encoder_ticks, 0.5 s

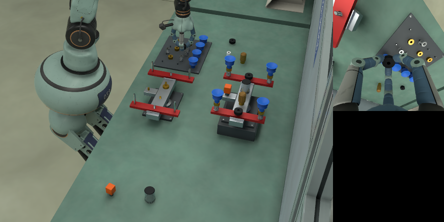R joints -20 4 117 -3 50 -77, 354 133 126, 0 1 -100, -16 99 1, 23, tips 0 -19 145, 17 10 146, -17 10 146. Torso joints 230. Base. Camera 780 -1466 1230, -22 71 -66, 96 29 -1
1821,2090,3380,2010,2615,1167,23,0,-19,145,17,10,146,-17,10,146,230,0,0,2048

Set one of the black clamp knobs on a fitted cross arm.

2031,2042,3439,2045,2599,905,8,0,-2,137,-5,-2,133,4,-4,133,230,0,0,2048
